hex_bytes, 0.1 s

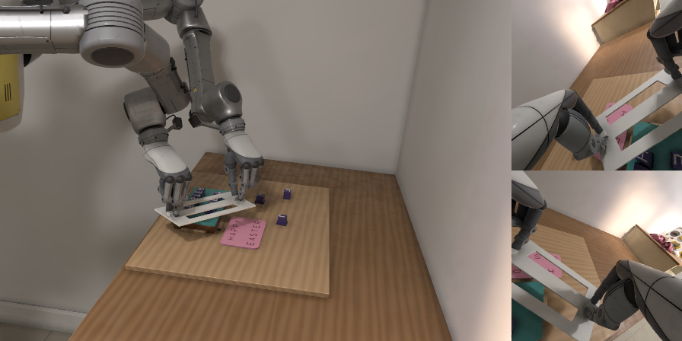R -137 493 1107, 0 100 -1, 65 0 -76, 2, tips 16 35 134, 18 58 136, 7 48 68, -11 46 60. L 3 493 1228, 0 100 0, -65 0 76, 2, tips 16 -35 134, 18 -58 135, 7 -48 68, -11 -47 60. Base. Camera 1431, 3 33 94, 100 -9 0

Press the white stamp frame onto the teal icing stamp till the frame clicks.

8317F57FF7FF7F9777FFF8008008008008008008008008008008008007D08667FF802802789FFF800800800800800800800800800800800800800800800
